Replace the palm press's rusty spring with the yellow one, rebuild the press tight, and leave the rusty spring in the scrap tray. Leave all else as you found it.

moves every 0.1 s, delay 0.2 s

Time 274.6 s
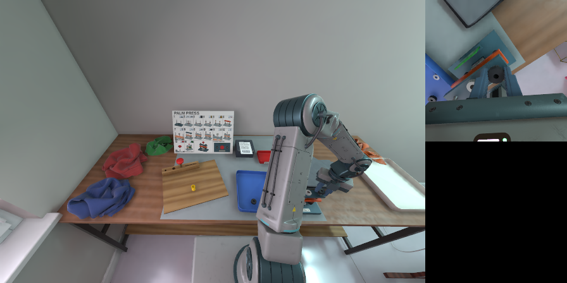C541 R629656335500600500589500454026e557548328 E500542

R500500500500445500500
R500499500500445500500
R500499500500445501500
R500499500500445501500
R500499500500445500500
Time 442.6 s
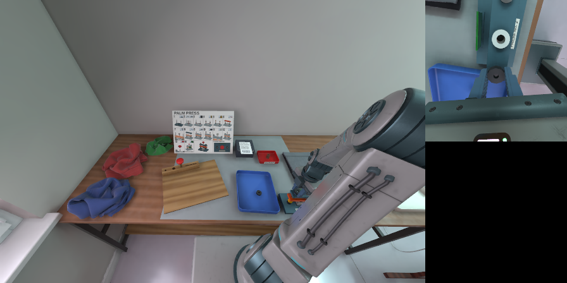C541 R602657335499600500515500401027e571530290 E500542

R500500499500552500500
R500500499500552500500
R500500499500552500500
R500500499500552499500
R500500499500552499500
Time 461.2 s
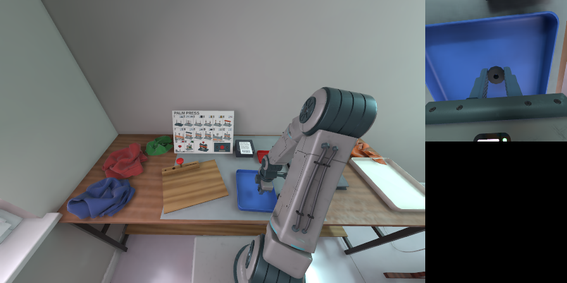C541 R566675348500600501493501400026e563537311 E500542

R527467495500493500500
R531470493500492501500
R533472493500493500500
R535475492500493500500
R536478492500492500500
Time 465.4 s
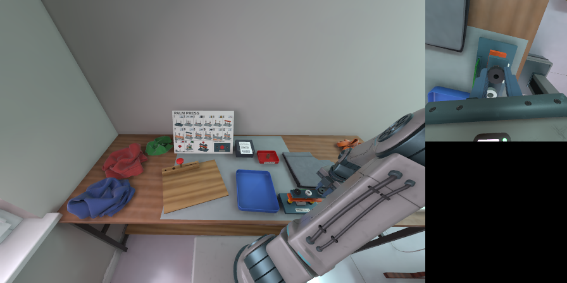C541 R629656335500600500530500405026e585536289 E500542

hold
R500500500500506500500
R500500500500513500500
R500500500500521500500
R500500500500527500500
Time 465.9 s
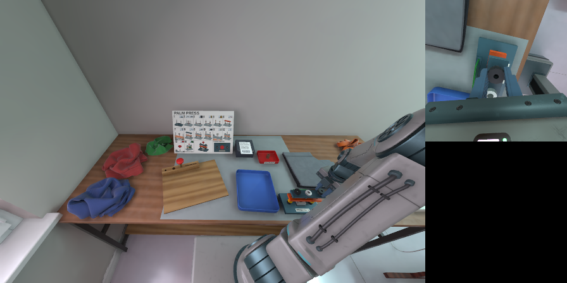C541 R629657335500600500528500404026e585536289 E500542

R501500500500538500500
R501500500500548500500
R500500500500554500500
R500500500500555500500
R500500500500554500500
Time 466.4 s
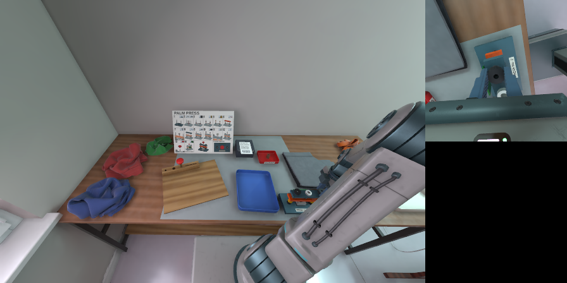C541 R629657335500600500472500404026e583536293 E500542

R500500500500554500500
R500501500500554500500
R500500500500555500500
R500500499500555500500
R500500499500554500500
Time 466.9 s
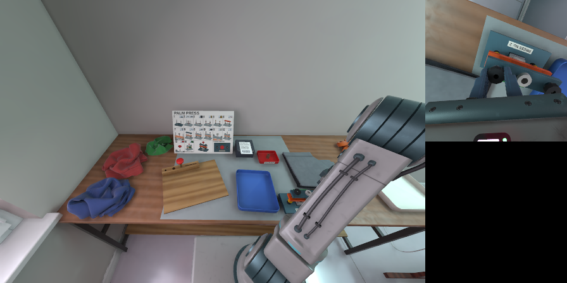C541 R629657335500600500405500468026e578536299 E500542

R500500499500554500500
R499500499500554500500
R499500500500554500500
R499501500500554500500
R499501500500555500500
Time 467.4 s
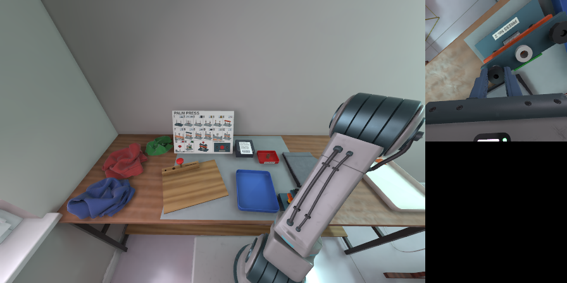C541 R629657335500600500419500559026e573537305 E500542

R499501500500555500500
R499501500500554500500
R499501499500554500500e487506517
R499501500500554500500
R499501500500555500500
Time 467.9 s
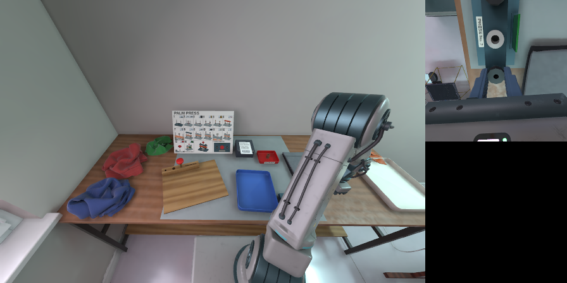C541 R629657335500600500502500600026e568539312 E500542

R499501500500555500500
R499501501500554500500
R499501501500554500500
R499501501500554500500
R499501501500554500500
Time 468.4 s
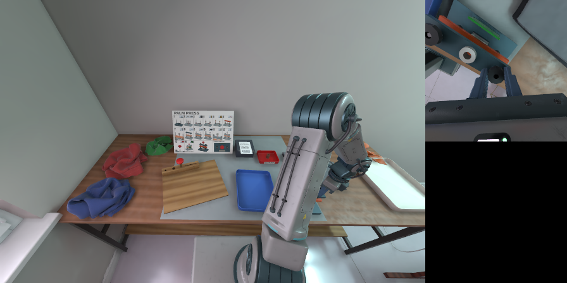C541 R629657335500600500583500555026e562543320 E500542

R499501501500554500500
R500501501500555500500
R500501501500555500500
R500501501500554500500
R500501501500552500500
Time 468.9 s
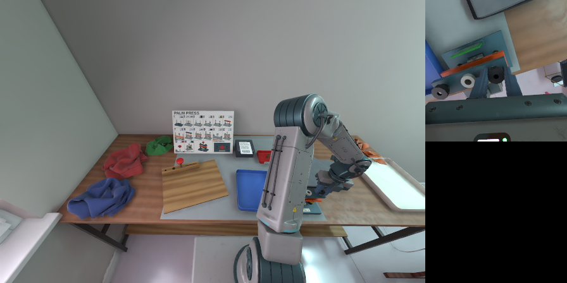C541 R629657335500600500593500463026e556549329 E500542

R500501501500545500500e490517517
R500501501500534500500
R500501501500519500500
R500501500500507500500
hold
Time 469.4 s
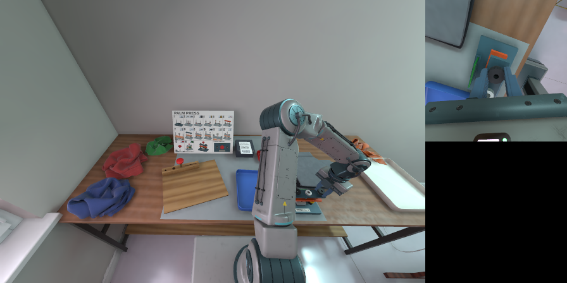C541 R629657335500600500536500407026e552557337 E500542

hold
R500501500500500500514
R500501501500500500510
hold
R500500500
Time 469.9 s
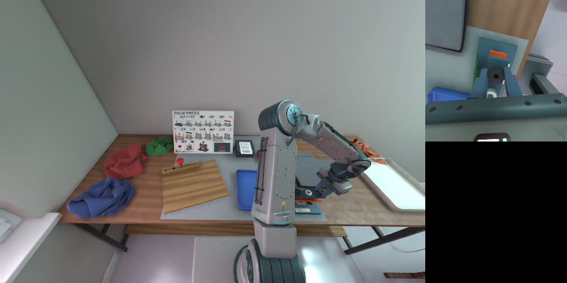C541 R629657335500600500530500405039e551557338 E500542

hold
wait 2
R500500500500488500500
R500500500500475500500
R500499500500461500500
R500499500500451500500
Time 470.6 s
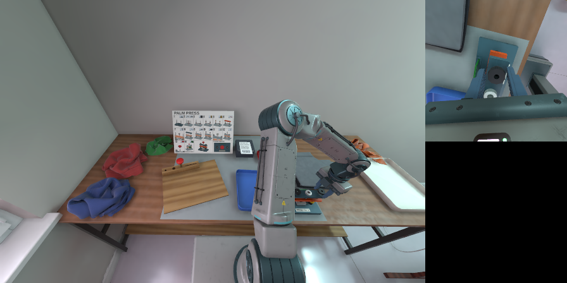C541 R629657335500600500535500406036e551557337 E500542

R500500500500446500500
R500500499500445500500
R500499499500445500500
R500499500500444500500
R500500500500444500500
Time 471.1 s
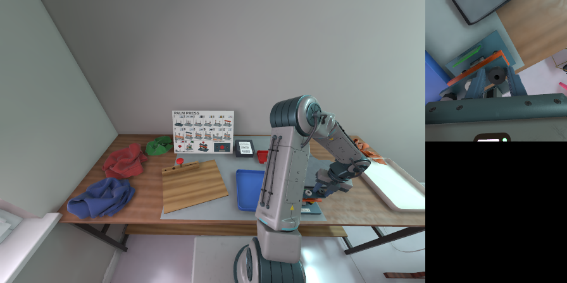C541 R629657335500600500593500463036e556549329 E500542

R500500500500445500500
R500500500500445500500
R500499500500445500500
R500500500500444500500
R500500500500445500500
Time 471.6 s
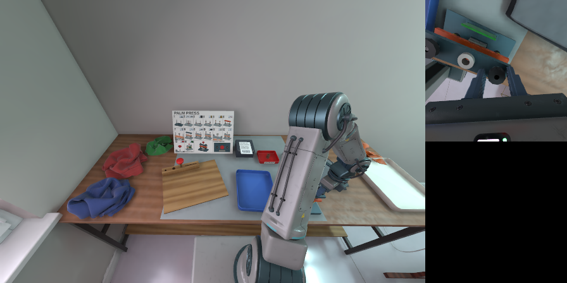C541 R629657335500600500583500556036e562542320 E500542

R501500500500445500500
R501499500500445500500
R500499500500444500500
R500500500500445500500
R499500500500445500500
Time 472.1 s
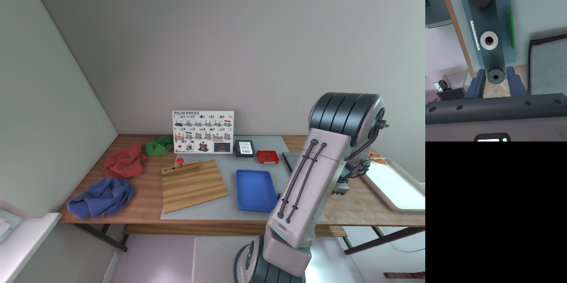C541 R629657335501600500500500600036e569539311 E500542

R500500500500445500500e508498490
R500499500500444500500
R500500500499445500500
R500500500500445500500
R500500500500445500500
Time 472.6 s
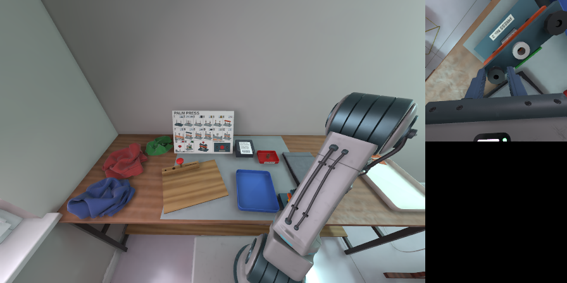C541 R629657335500600501417500555036e573537305 E500542

R499500499500445500500
R499500500500444500500
R500500500500444500500
R500499500500445500500
R500499500500445500500
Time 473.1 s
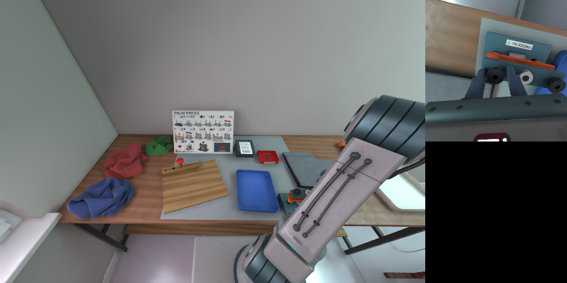C541 R629657335500600500408500462036e578536298 E500542

R499500500500445500500
R500500500500445500500
R500500500500446500500
R500500500500455500500
R500500500500466500500
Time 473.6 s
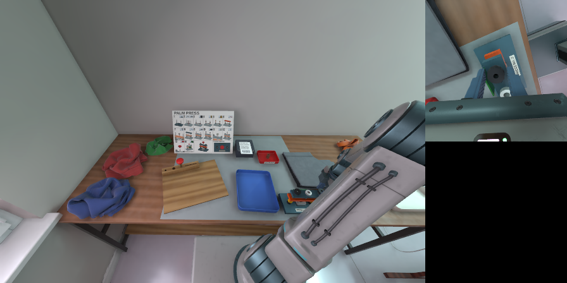C541 R629657335500600500480500402036e583536292 E500542

R500500500500481500500
hold
hold
hold
R500500500500500500464
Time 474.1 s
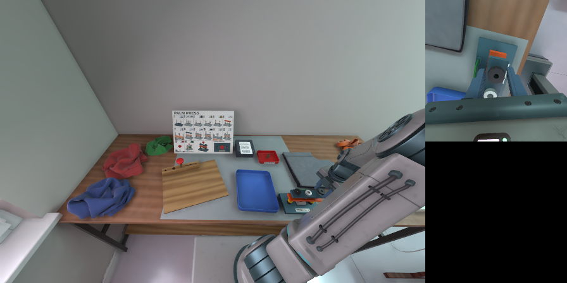C541 R629657335500600500530500405036e586537289 E500542

hold
hold
hold
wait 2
R500500500500512500500
R500500500500525500500
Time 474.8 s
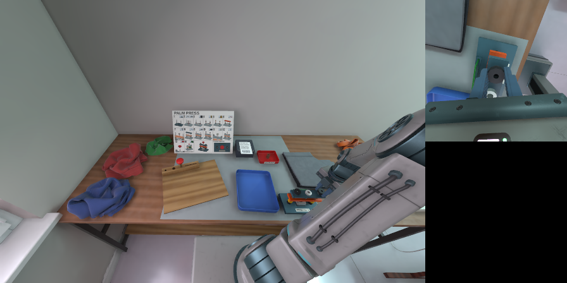C541 R629657335500600500530500405026e586537289 E500542

R500500500500539500500
R500500500500549500500
R499500500500555500500
R499500500500555500500
R500500500500555500500
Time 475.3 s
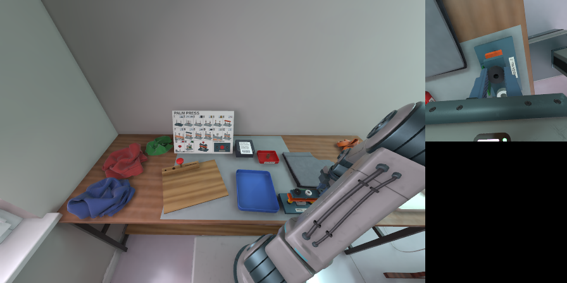C541 R629657335500600500472500404026e583536292 E500542

R500500500500555500500
R500500499500556500500
R500500499500556500500
R499499499500555500500
R499499499500555500500
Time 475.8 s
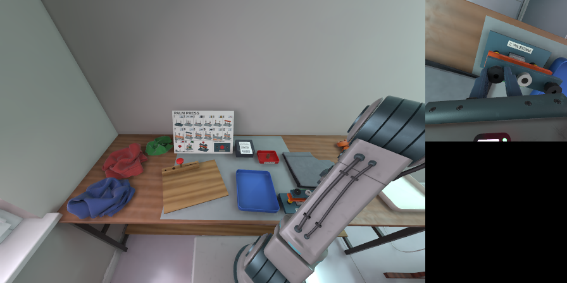C541 R629657335500600500405500470026e579536298 E500542

R499500500500556500500
R499500500500556500500
R499500500500555500500
R499500500500555500500
R499500500500555500500e487504517
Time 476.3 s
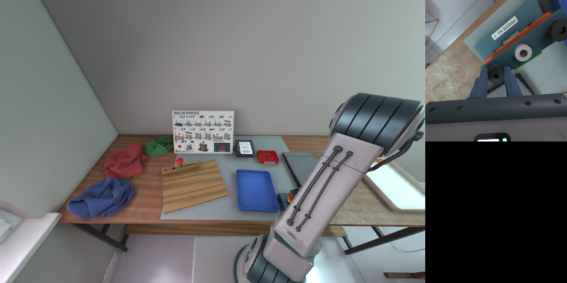C541 R629657335500600500422500562026e574537304 E500542

R499500500500555500500
R499500500500555500500
R499500500500556500500
R499500500500556500500
R499500500500555500500
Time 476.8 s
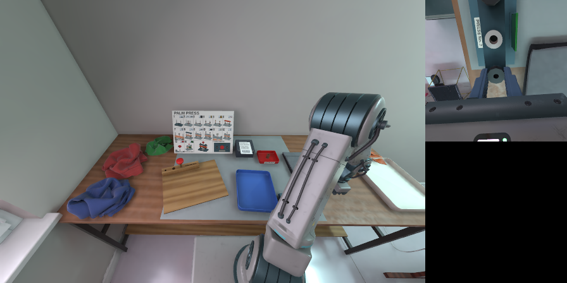C541 R629657335500600500507500600026e568539312 E500542

R499500500500555500500
R499500500500555500500
R499500500500556500500
R499500500500556500500
R499500501500555500500
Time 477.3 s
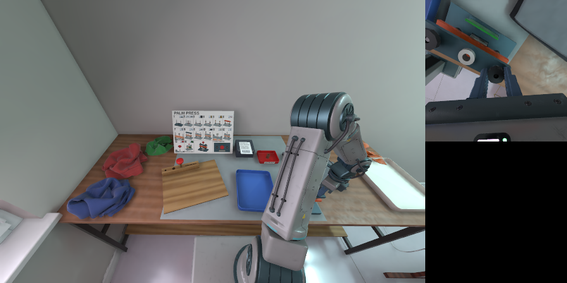C541 R629657335500600500587500550026e562543320 E500542

R499500501500555500500
R499500501500555500500
R500500501500555500500
R500500501500555500500
R500501501500554500500
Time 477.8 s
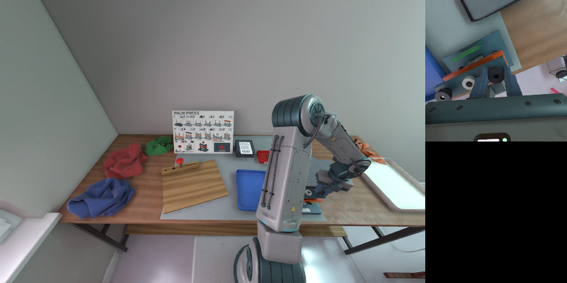C541 R629657335500600500590500456026e556549329 E500542

R500500501500546500500
R500500501500534500500e493514513
R500500501500519500500
hold
hold
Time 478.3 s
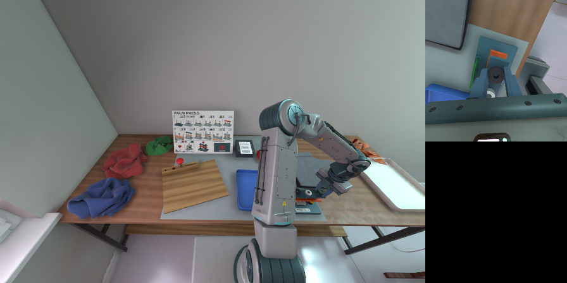C541 R629657335500600500533500405026e551556337 E500542

hold
R500500501501500500514
R500500501501500500510
R500500500500499500500
hold
hold
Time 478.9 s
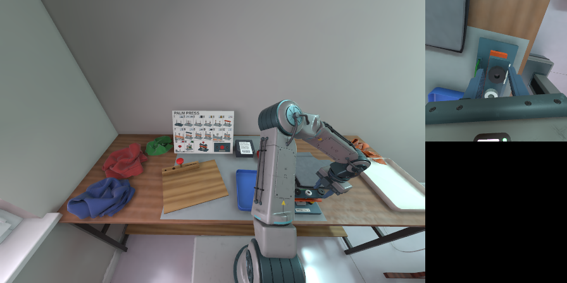C541 R629657335500600501529501404036e551557338 E500542

hold
R500501499500488500500
R500500499500475500500
R500500499500461500500
R500499500500451500500
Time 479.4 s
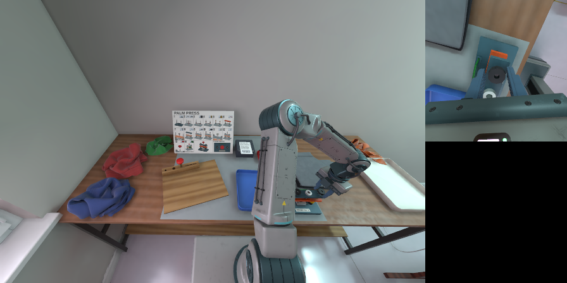C541 R629657335500600500540500408036e551557337 E500542

R501500500500446500500
R501499500500445500500
R500499500500445500500
R499499500500444500500
R500500500500444500500
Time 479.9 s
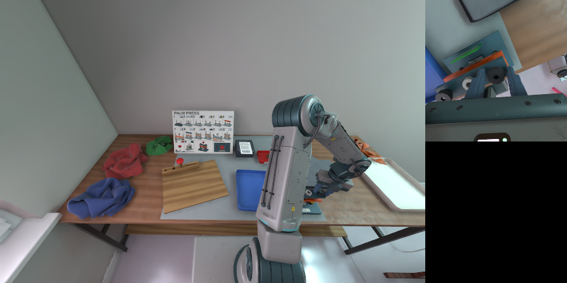C541 R629657335500600500596500472036e556549329 E500542

R501500500500445500500
R500500500500445500500
R500499500500445500500
R500499500500445500500
R500500500500445500500
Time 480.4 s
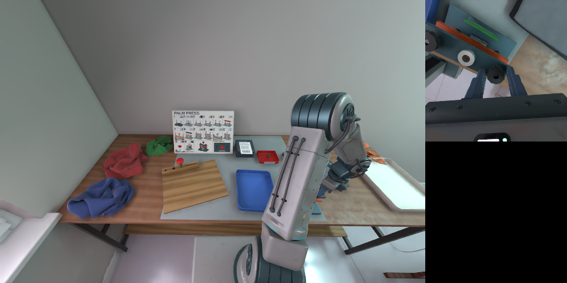C541 R629657335500600500577500564036e563543320 E500542

R499500500500444500500
R500500500500444500500
R500500500500445500500
R500501500500445500500
R500500500500445500500
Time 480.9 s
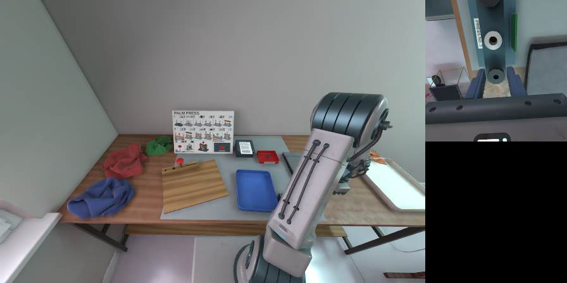C541 R629657335501600500489500599036e569539311 E500542

R500500500500445500500
R500500500500445500500e508498490
R500500500500445500500
R499500500499444500500
R500500500500444500500
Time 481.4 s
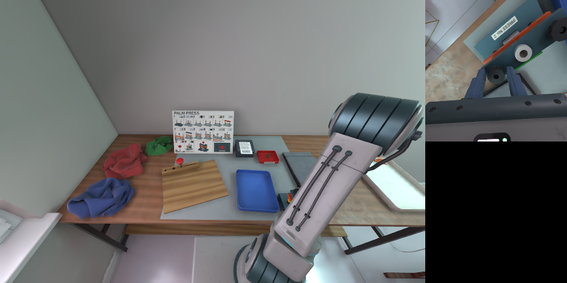C541 R629657335500600501412500547036e574537304 E500542

R500500500500445500500
R500500500500445500500
R500500500500445500500
R500500500500445500500
R500500500500445500500
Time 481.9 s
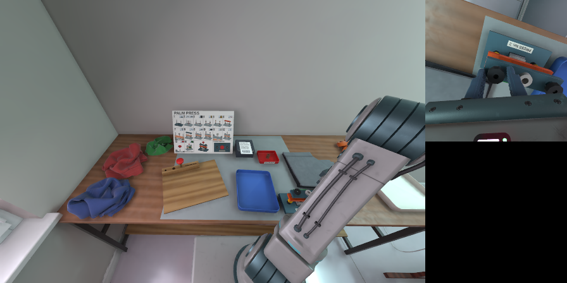C541 R629657335500600500412500453036e579536299 E500542

R500499500500444500500
R500499500500444500500
R500500500500447500500
R500500500500455500500
R500500500500466500500
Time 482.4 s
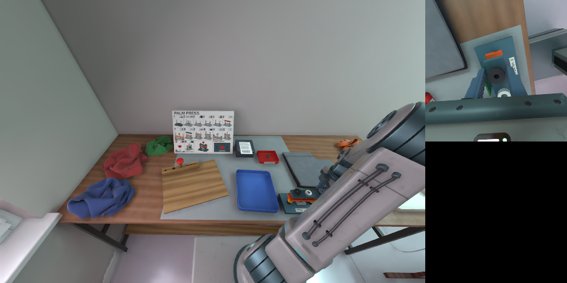C541 R629657335500600500490500401036e583536292 E500542

R500500500500481500500
hold
hold
hold
R500500500500500500464
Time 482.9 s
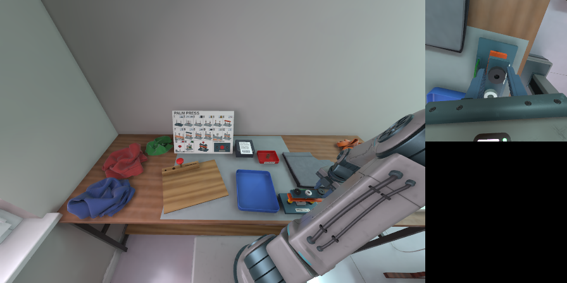C541 R629657335500600500530500405036e586537289 E500542

hold
hold
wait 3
R500500500501512500500
R499500500501525500500
R499500500500539500500
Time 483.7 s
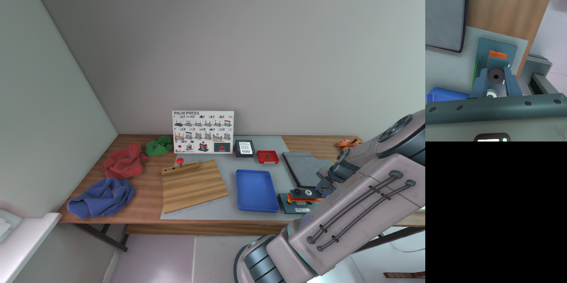C541 R629657335500600500529500404026e586537289 E500542

R499500500500549500500
R500500500500555500500
R500501500500556500500
R500501501500555500500
R500500501500555500500
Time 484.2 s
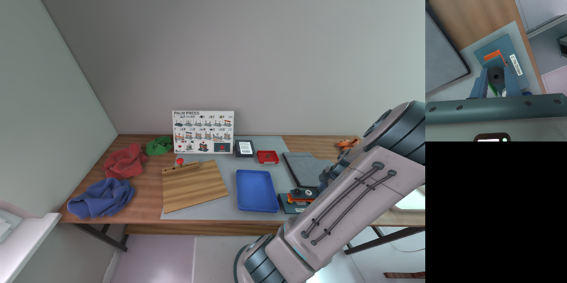C541 R629657335500600500454500411026e583536293 E500542

R500500501500555500500
R500500501500556500500
R499500500500556500500
R499500500500555500500
R499500500500555500500
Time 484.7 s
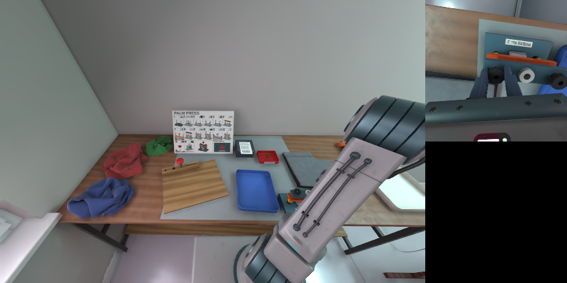C541 R629657335500600500401500489026e578537299 E500542

R499500500500555500500
R499501500500556500500e487503516
R499501500500556500500
R499501500500555500500
R499501500500555500500
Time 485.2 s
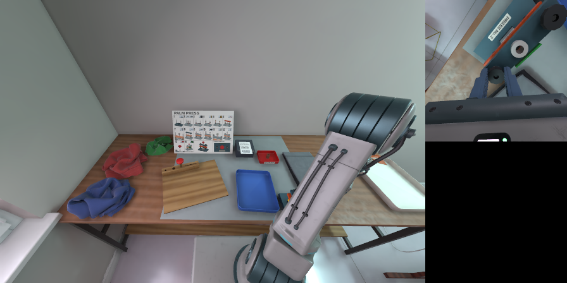C541 R629657335500600500435500576026e573537306 E500542

R499501500499556500500
R499501500499556500500
R499501500500555500500
R499501500500555500500
R500501500500555500500
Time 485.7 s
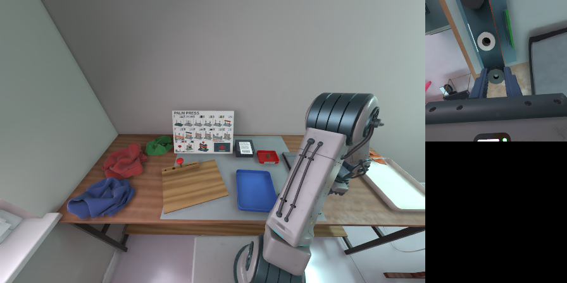C541 R629657335500600500527500596026e567540313 E500542

R500501500500556500500
R500501500500556500500
R500501500500555500500
R500501500500555500500
R500501500500556500500
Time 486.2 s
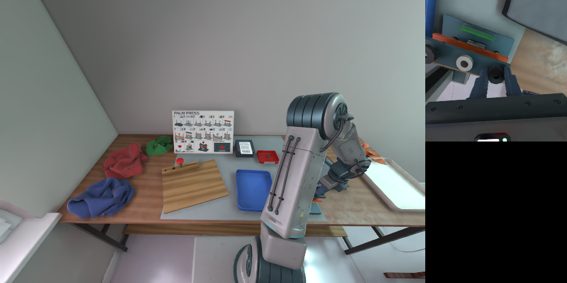C541 R629657335500600500595500531026e561544322 E500542

R499501500500556500500
R499501500500555500500e488518521
R499501500500555500500
R499501500500554500500
R499500500500546500500
